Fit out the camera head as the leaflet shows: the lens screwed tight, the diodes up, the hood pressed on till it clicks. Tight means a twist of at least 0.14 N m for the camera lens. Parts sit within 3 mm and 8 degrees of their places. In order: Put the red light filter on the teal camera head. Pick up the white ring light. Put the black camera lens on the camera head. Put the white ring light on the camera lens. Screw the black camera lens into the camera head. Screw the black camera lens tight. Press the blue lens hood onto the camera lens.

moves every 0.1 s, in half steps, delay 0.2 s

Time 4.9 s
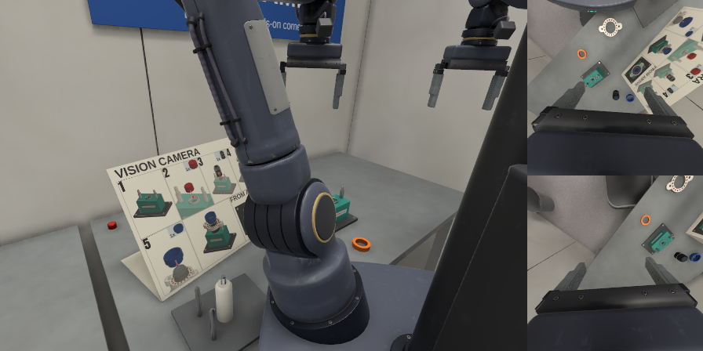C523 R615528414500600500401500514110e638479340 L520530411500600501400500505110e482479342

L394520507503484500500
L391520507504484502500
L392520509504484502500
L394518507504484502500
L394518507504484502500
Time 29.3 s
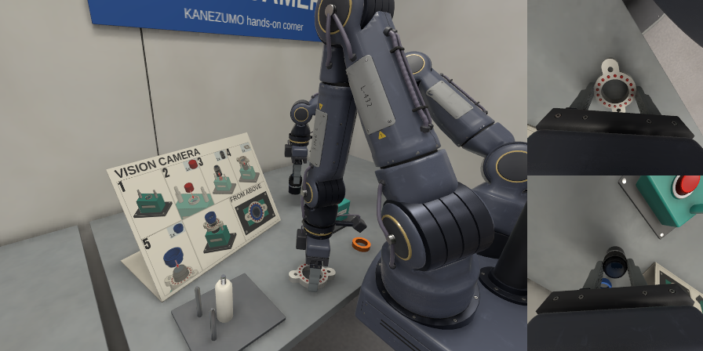C523 R531599463500600500518501402043e603510453 L532624377500600500488500401072e534487371

R533476468500392500500
R533478465500390500500
R532478467500394500500
R532478467501394499500 L501500499
R533478465500392497500
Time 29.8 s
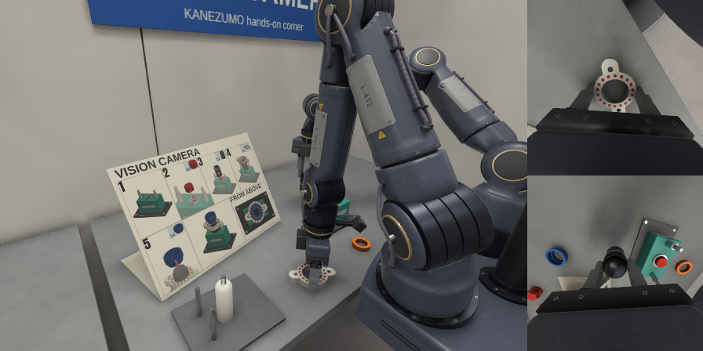C523 R539594456499600500588501453043e611508456 L532624377500600500488500401072e534487372

R533478465499392499500e532502516
R533478468500390500500
R533480468500392500500
R533480465500392500500
R532482464499392499500
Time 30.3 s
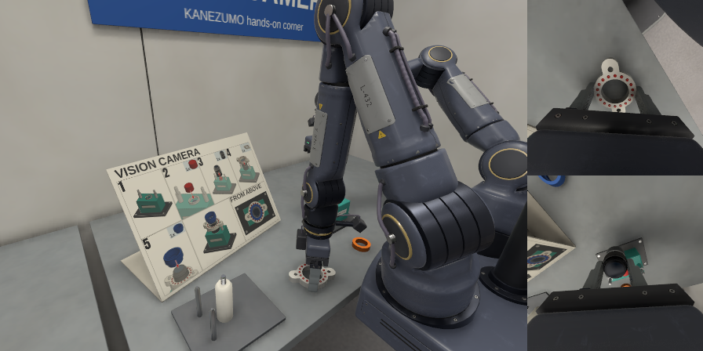C523 R547589447500600501588500547043e620507459 L532624377500600500488500401072e534487372

R530488468499396499500e521514516
R529494470500400500500e519518517
R523508478500426500500
R515518483500454500500
R506516492499478499500
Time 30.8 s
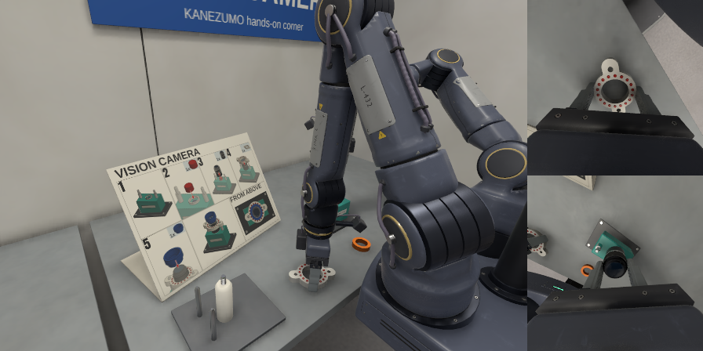C523 R555587439500600501509499600043e627509463 L532624377500600500488500401072e534487372

hold
R501498499500500500500
hold
hold
R503502497
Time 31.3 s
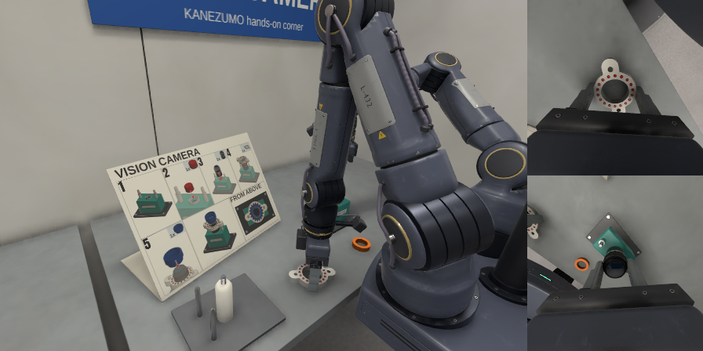C523 R556589438500600500500500600043e627510464 L532624377500600500488500401072e534487372

R503506497
R503512497
R501516499
R501518499
R501514499500502500500
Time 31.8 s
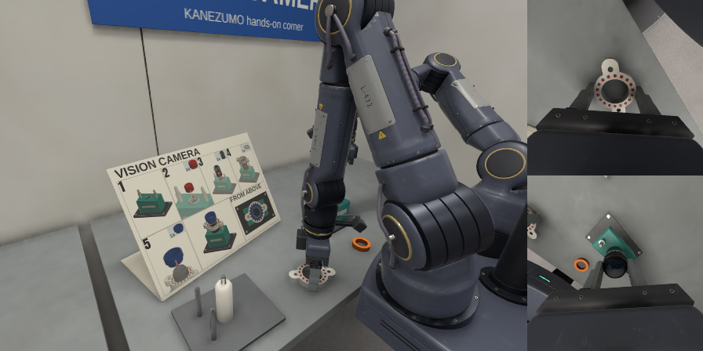C523 R556591438500600500500500600043e627511464 L532624377500600500488500401072e534487372

R501508499500516500500
R503500497500534500500
R503502497500564500500
R503502497500592500500
R503500497500604500500e496476482
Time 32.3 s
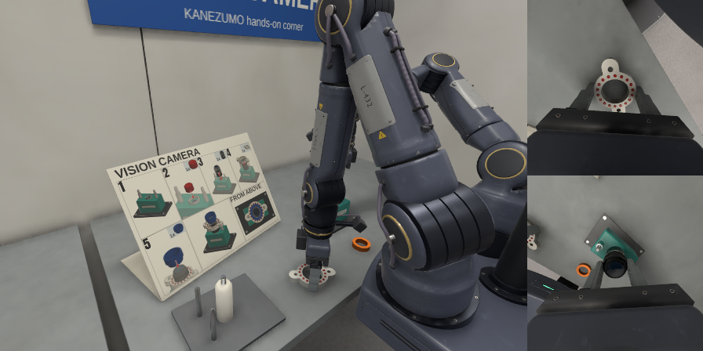C523 R556593438500600500525500597043e626510463 L532624377500600500488500401072e534487372

R503500497500606500500
R503500497500610500500
R503500497500608500500
R503500497500608500500
R503500497500608500500e493480479
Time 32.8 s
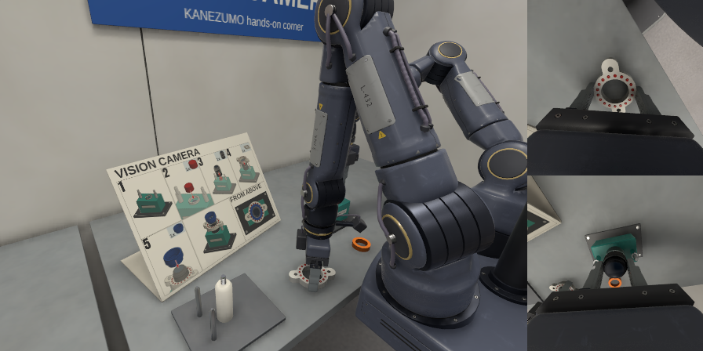C523 R556593438500600500594500534043e625502457 L532624377500600500488500401072e534487372

R503500497500608500500
R503500497500608500500
R503500497500608500500
R503500497500606500500
R501500499500606500500
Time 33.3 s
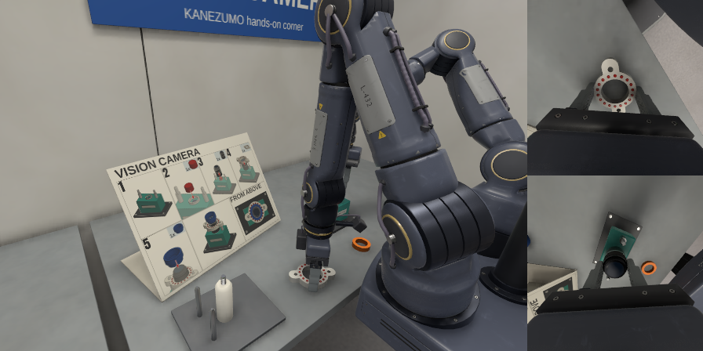C523 R556593438500600500580500440043e623496451 L532624377500600500488500401072e534487372

R501500499500606500500
R501500499500606500500
R501500499500608500500
R501500499500606500500e491488479
R501500499500608500500
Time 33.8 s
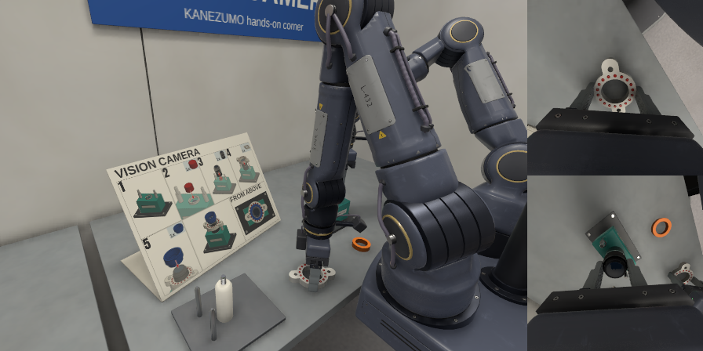C523 R556593438500600500495500400043e621491443 L532624377500600500488500401072e534487372

R501500499500606500500
R501500499500606500500
R501500499500606500500
R501500499500608500500
R501500499500606500500
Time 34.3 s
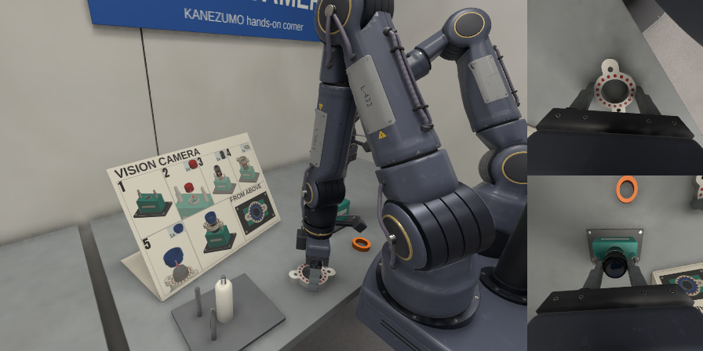C523 R556593438500600500419500441043e619488437 L532624377500600500488500401072e534487372

R501500499500606500500
R501500499501606501500
R501500499501606501500e488492476
R501500499500606500500
R503500500500606500500
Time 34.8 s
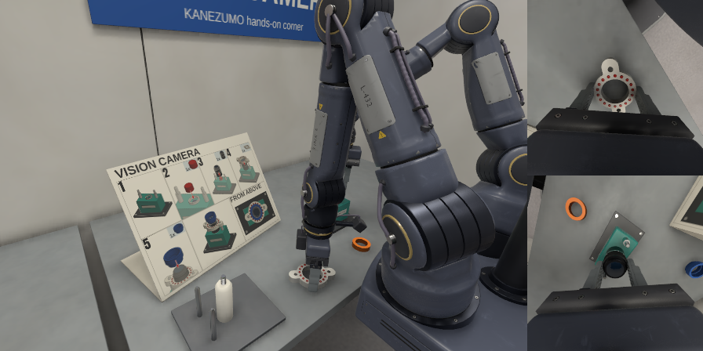C523 R556594438500600500406500534043e616485429 L532624377500600500488500401072e534487372

R503500500500608500500
R503500500500608500500
R504500499500606500500
R503500497500600500500e473498446
R503500497501564499500
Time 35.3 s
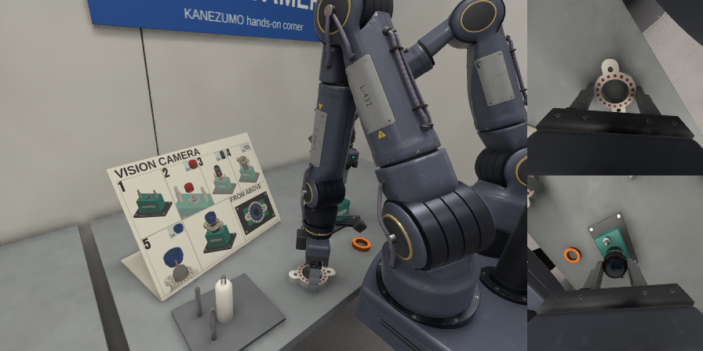C523 R556594438500600500485500599043e612483419 L532624377500600500488500401072e534487372

R503500497501524499500
hold
hold
R503500497500498500510
hold
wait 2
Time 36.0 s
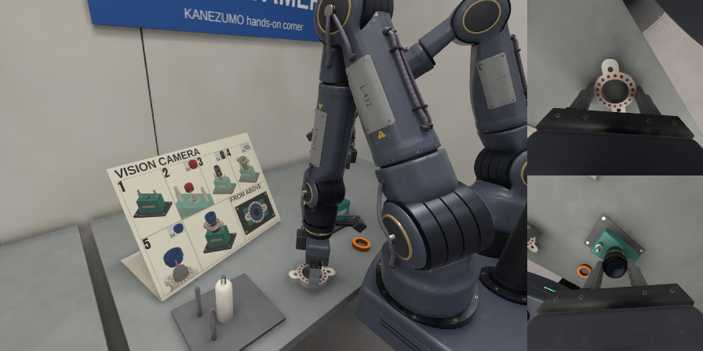C523 R556594438500600500514500599043e609482413 L532624377500600500488500401072e534487372

hold
hold
R501498501500496500500
R501498501500484500500
R503498500500466500500
R503498497500436500500
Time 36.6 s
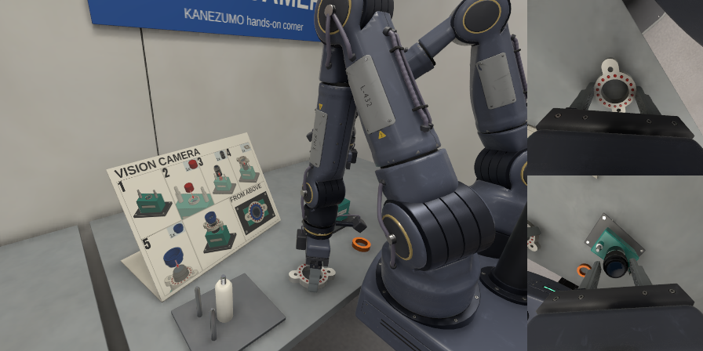C523 R556594438500600500512500599053e610483414 L532624377500600500488500401072e534487372

R503498497500408500500
R501498499500394500500
R503498500500392500500
R503500500500392500500
R501500499500392500500
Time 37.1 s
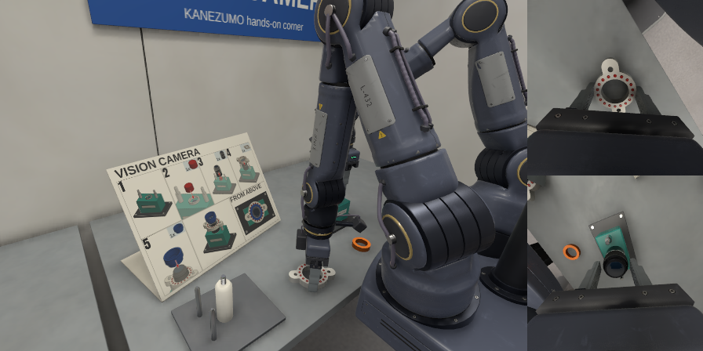C523 R556593438500600500443500582053e613483421 L532624377500600500488500401072e534487372

R501498499500392500500
R501498499500392500500
R501498499500392500500
R501500499500392500500
R501500499500392500500
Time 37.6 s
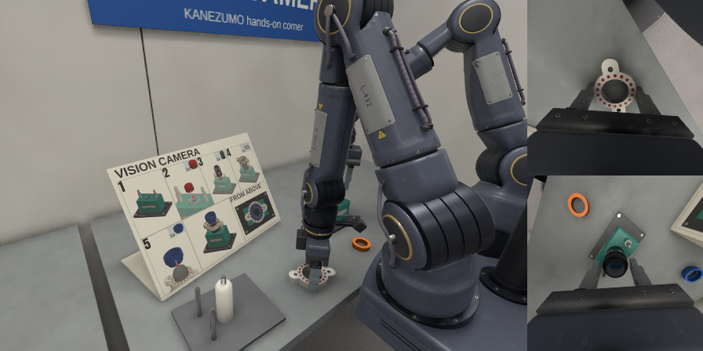C523 R556594438500600501400500498053e616485429 L532624377500600500488500401072e534487372

R501500499500392500500
R501498499500394500500
R503498500500392500500
R503500500500390500500
R501500499500392500500e509520536
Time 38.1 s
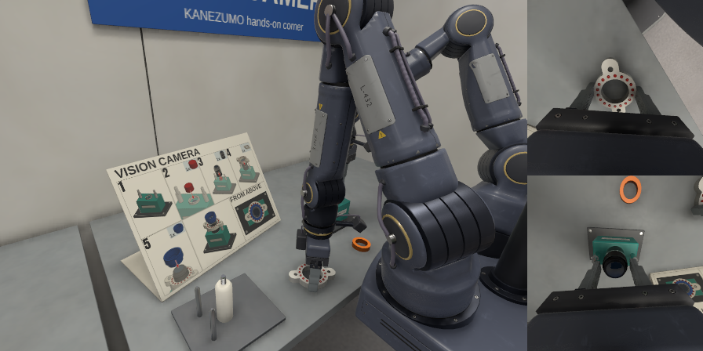C523 R556593438500600500438500422053e619487435 L532624377500600500488500401072e534487372

R501498499501392499500
R501498499501394499500
R501500499500390500500
R501500499500394500500
R503498500500392500500
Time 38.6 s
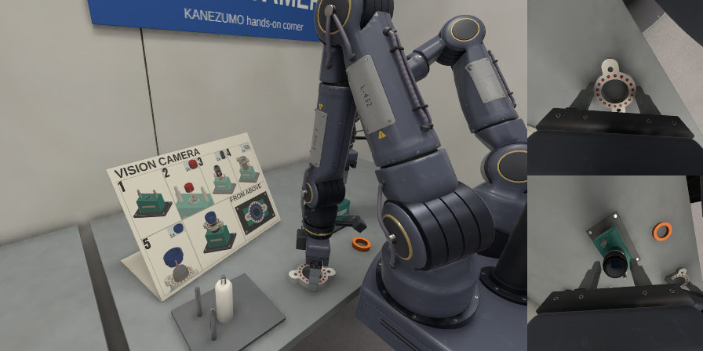C523 R556593438500600501541500409053e622492445 L532624377500600500488500401072e534487372

R501498499500394500500
R501500499500392500500
R501500499500392500500
R501500499500392500500e508528531
R501500499500394500500
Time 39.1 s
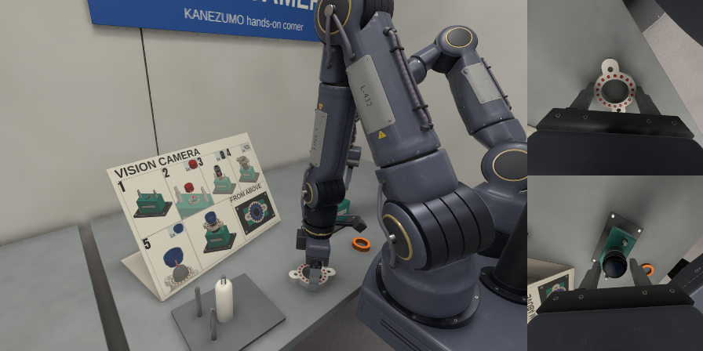C523 R556593438500600500596500474053e624496451 L532624377500600500488500401072e534487372

R501498499500394500500
R500498497500392500500
R501498499500392500500
R501500499500392500500
R501500499501394501500
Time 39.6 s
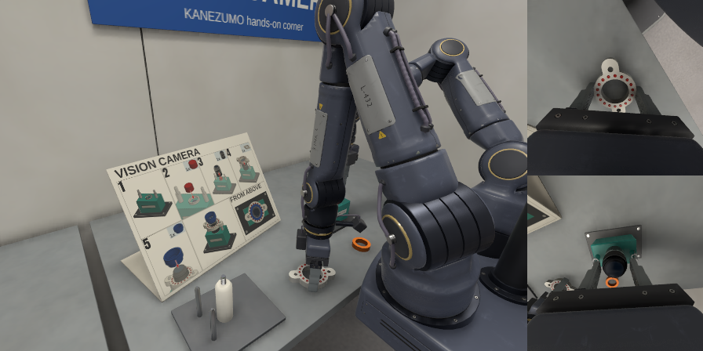C523 R556593438500600500575500566053e625503458 L532624377500600500488500401072e534487372

R501500499500398500485e504532527
R501498499500428500500
R501500499500466500500
R503498497500488500500
R501498499
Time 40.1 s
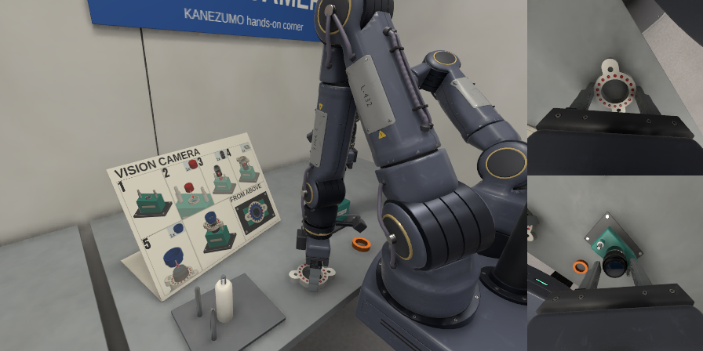C523 R556594438500600500498500600053e626510464 L532624377500600500488500401072e534487372

hold
R501498499
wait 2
R501498499500516500500
R501498499500536500500
R501498499500566500500
